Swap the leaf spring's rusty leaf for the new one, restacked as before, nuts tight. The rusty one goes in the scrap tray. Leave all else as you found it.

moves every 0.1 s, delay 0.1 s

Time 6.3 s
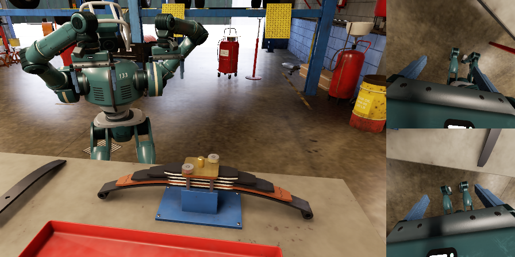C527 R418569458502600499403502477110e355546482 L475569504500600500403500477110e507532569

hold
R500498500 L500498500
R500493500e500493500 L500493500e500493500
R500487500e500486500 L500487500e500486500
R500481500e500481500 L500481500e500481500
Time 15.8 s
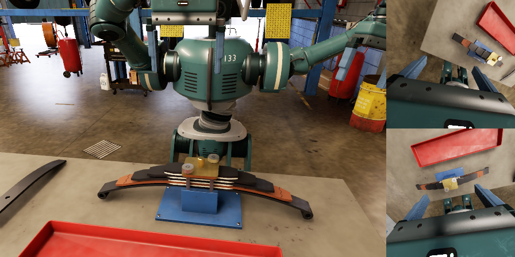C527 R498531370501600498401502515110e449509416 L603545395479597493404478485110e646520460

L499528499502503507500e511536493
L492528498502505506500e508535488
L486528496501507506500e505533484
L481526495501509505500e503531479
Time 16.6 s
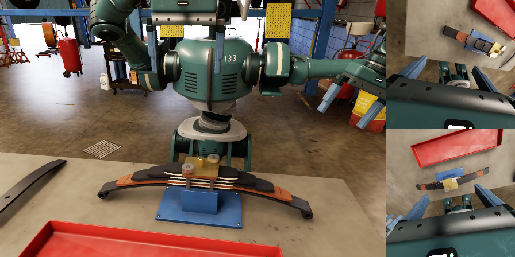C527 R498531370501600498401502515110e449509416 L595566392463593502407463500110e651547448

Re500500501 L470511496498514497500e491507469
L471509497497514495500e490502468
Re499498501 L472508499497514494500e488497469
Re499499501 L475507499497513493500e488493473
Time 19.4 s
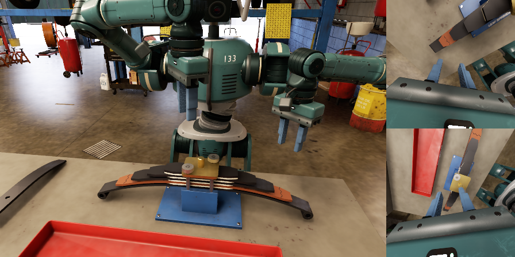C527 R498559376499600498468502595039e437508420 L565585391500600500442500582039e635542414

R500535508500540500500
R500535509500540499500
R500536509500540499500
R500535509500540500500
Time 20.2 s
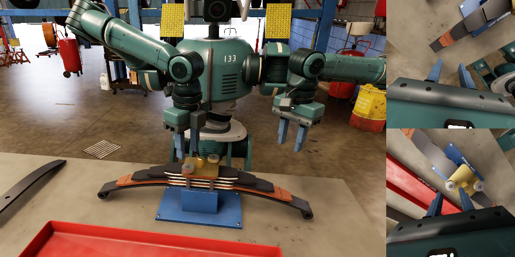C527 R498587382498600500571502571039e435510419 L565585391500600500442500582039e635542414

hold
R500500500
R499500500500500500500
hold
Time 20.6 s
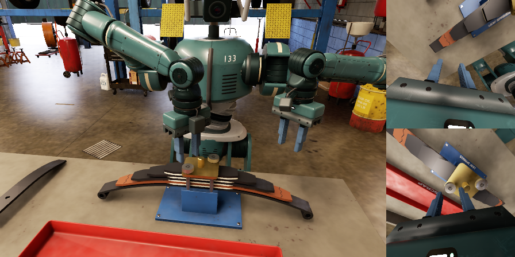C527 R498590382498600500577502564039e436510419 L565585391500600500442500582039e635542414

hold
hold
R500506499
R500513499
R500518499
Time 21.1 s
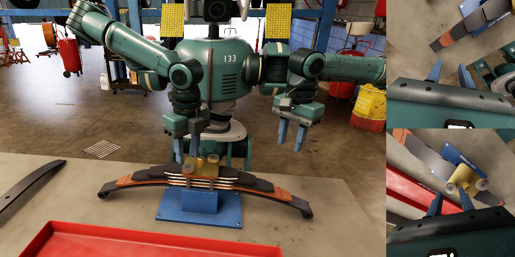C527 R497590382498600500577502564039e435511419 L565585391500600500442500582039e635542414

R500517499
R500516500
R501513500
R500508500
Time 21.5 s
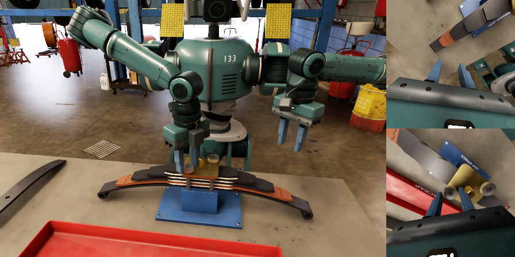C527 R497598382498600500577502564039e436514416 L565585391500600500442500582039e635542414

R500503500
hold
R500500500500500500479
hold
hold
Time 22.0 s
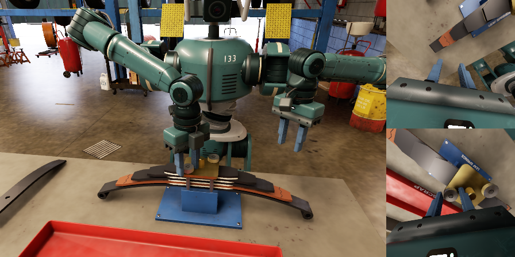C527 R497600382498600500577502564037e436515416 L565585391500600500442500582039e635542414

hold
R500500500500496500500
R500499500500477500500
R500499500500456500500e495508497
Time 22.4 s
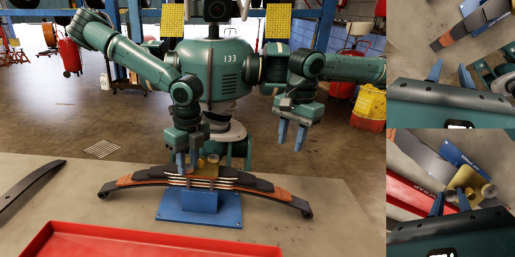C527 R498600382498600500575501566030e436515416 L565585391500600500442500582039e635542414

R500499500500445500500
R500499500500443500500
R500499500500443500500
R499499500500443500500e495510498
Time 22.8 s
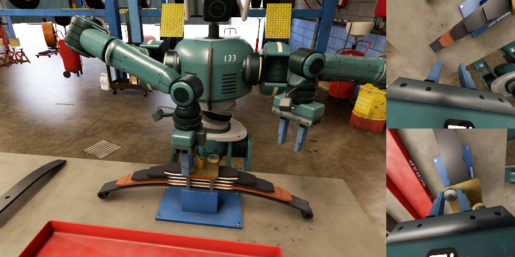C527 R498600382498600499513502599030e434519414 L565585391500600500442500582039e635542414

R499500500500443500500
R500500500500443500500
R500500500500443500500e496509498
R500500500500443500500
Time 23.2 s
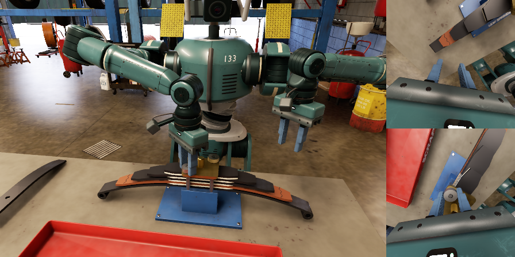C527 R498600383500600498435501576030e431524413 L565585391500600500442500582039e635542414

R500500500500443500500
R500500500500443500500
R500500500500443500500e497507499
R500500500500443500500
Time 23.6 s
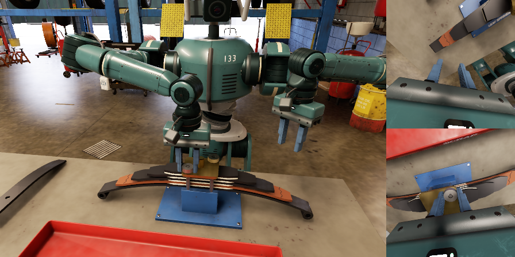C527 R498600384501600498400502503030e430529412 L565585391500600500442500582039e635542414

R500500500500443500500
R500500500500446500500
R500500500500466500500
R500500500500488500500
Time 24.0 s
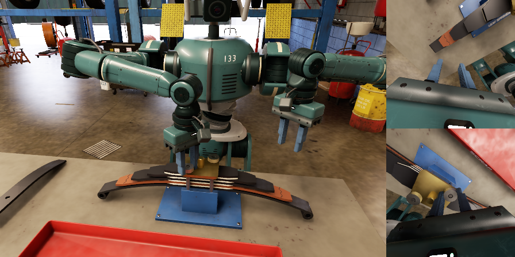C527 R497600384502600500429501429030e429532412 L565585391500600500442500582039e635542414

R500500500500498500500
hold
R500500500500504500515e500496501
R500500500500523500509e502493501
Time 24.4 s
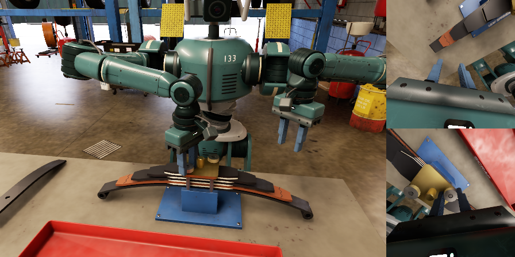C527 R497599384502600500437501422030e429533412 L565585391500600500442500582039e635542414

R500500500500544500500
R500500500500554500500
R500500500500557500500e504491501
R500499500500556500500
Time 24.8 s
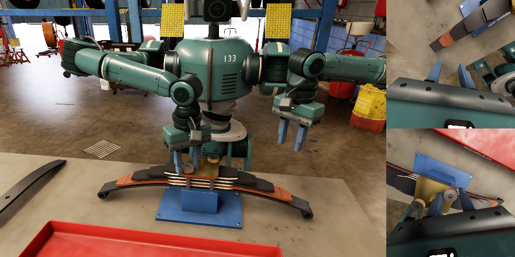C527 R497600384502600499411501455039e429530412 L565585391500600500442500582039e635542414

R500499500500557500500
R500500500500557500500e503490502
R500500500500557500500
R500500500500557500500
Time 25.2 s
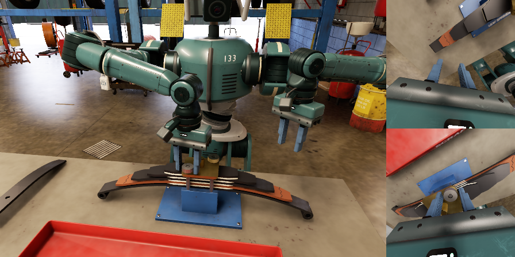C527 R498599383500600498411501545039e431526413 L565585391500600500442500582039e635542414

R500500500500557500500e504489503
R500500500500556499500
R500499500500556500500
R500500500500557500500e506487503
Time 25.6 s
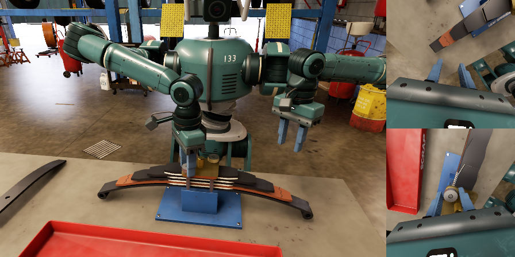C527 R498599383499600498463501593039e432522414 L565585391500600500442500582039e635542414

R500500499500557500500
R500500500500557500500
R500500500500557500500
R500500500500556500500e510484505
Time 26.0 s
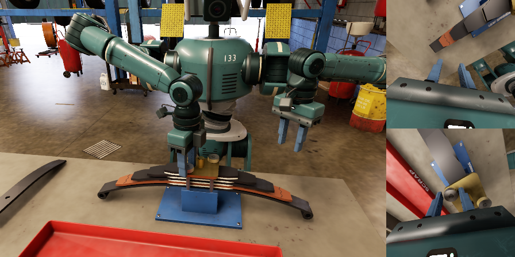C527 R498599382498600500554501584039e435517415 L565585391500600500442500582039e635542414

R500500500500557500500
R500499500500557500500
R500500500500557500500
R500500500500556500500
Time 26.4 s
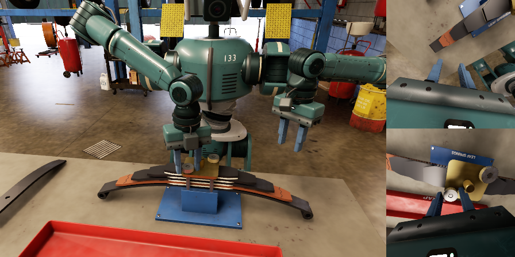C527 R497599382499600501598501517039e439510417 L565585391500600500442500582039e635542414

R500500501500557501500
R500500500500557501500e518483508
R500500500500557500500e512489506
R500500500500557500500e504496502
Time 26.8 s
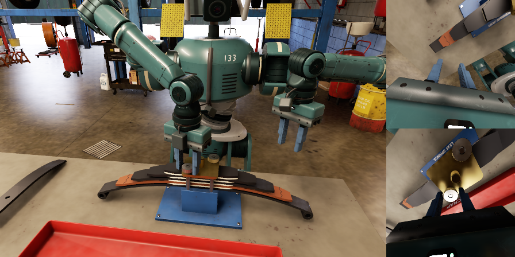C527 R496599383499600502580502440039e445504420 L565585391500600500442500582039e635542414

R500500500500557500500e503497501
R500500500500557500500
R501500500500553500479
R500500500500535500500
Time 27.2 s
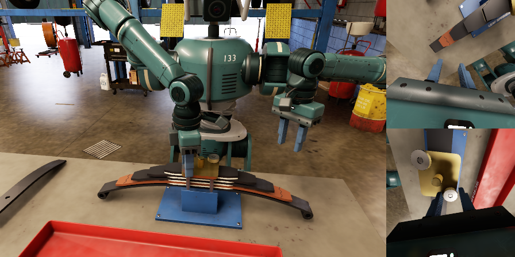C527 R496599383501600502508501400039e448502421 L565585390500600500442500582039e635542414

R500500500500511500500
R499500500500480500500
R499499500500456500500
R499499500500445500500
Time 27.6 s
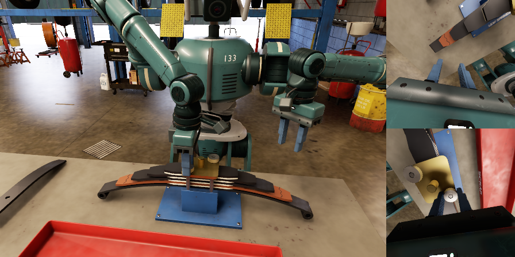C527 R497599384502600501489501401031e450500422 L565585391500600500442500582039e635542414

R499500500500442500500
R499500500500442500500
R499500500500443500500
R499500499500443500500
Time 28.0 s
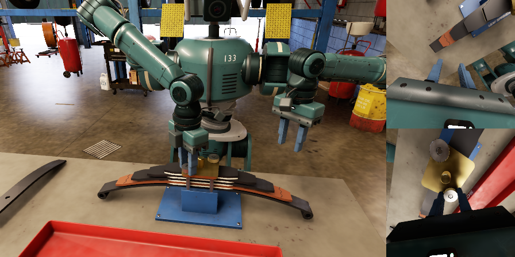C527 R497599383500600502557501418031e442507418 L565585391500600500442500582039e635542414

R499500499500443500500
R500500499500443500500
R500500499500443500500e492513496
R500500499500443500500
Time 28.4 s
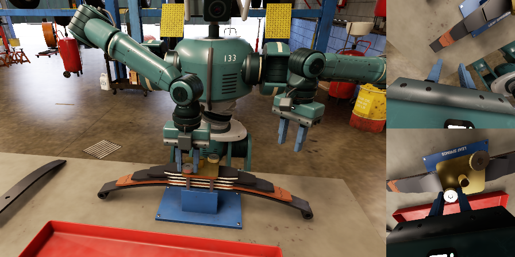C527 R497599382499600502600501497031e437514416 L565585391500600500442500582039e635542414

R500500499500442500500 L500500500
R500500499500443500500
R500500499500443500500e495511497
R500500499500442500500
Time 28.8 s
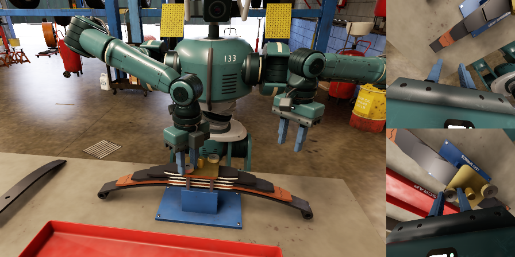C527 R498599382498600500569501572031e433520414 L565585391500600500442500582039e635542414

R500500500500443500500
R500500500500443500500
R500500500500443500500e497508498
R500500500500443500500
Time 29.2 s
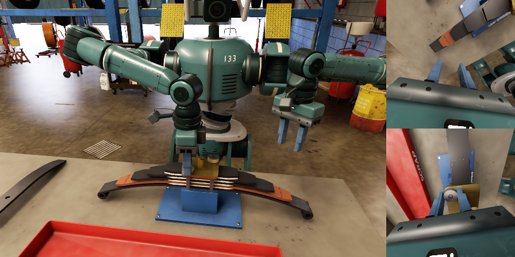C527 R498599382498600499503501600031e431525413 L565585391500600500442500582039e635542414

R500500500500443500500
R500500500500443500500
R500500500500442500500e498508498
R500500500500442500500
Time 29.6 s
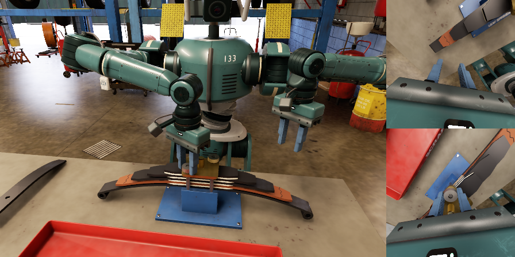C527 R498599383500600498421501562031e430529412 L565585391500600500442500582039e635542414

R500500500500443500500
R500500501500443500500
R500500501500443500500e499506499
R499500501500442500500
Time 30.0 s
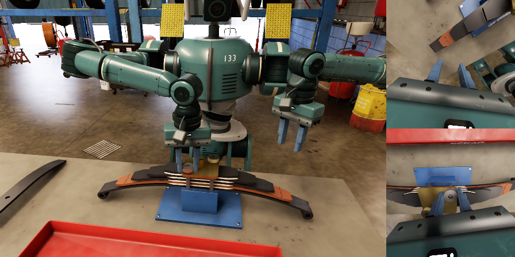C527 R498599384502600498401501483031e429532412 L565585391500600500442500582039e635542414

R499500501500447500500
R499500500500466500500
hold
hold
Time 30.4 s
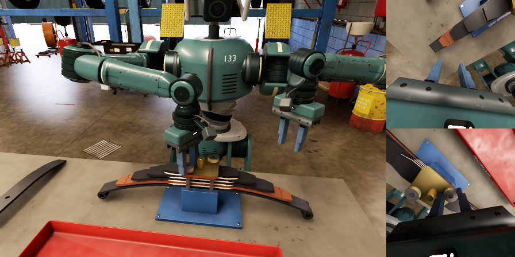C527 R497599384502600500436501423031e428535411 L565585391500600500442500582039e635542414

hold
R499500500500523500515e501494501
R499500500500546500509
R500499501500557500500
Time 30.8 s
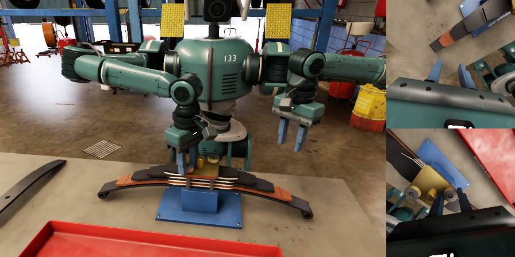C527 R497599384502600500435501424032e428534411 L565585391500600500442500582039e635542414

R501500500500558500500
R501500500500557500500e503491501
R500500500500556500500
R500499500500557500500
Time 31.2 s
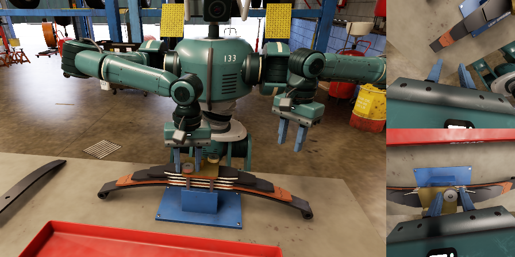C527 R498599384501600498400501495040e429531412 L565585391500600500442500582039e635542414

R500500500500557499500e503490502
R500500500500557499500
R500500500500557500500
R500500500500556500500
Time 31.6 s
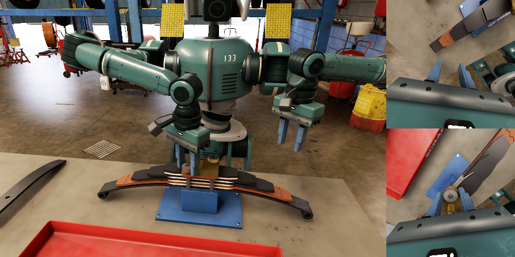C527 R498599383500600498437502577040e430527413 L565585391500600500442500582039e635542414

R500500500500557500500e504489503
R500500500500558500500
R500499500500558500500
R500500500500557500500
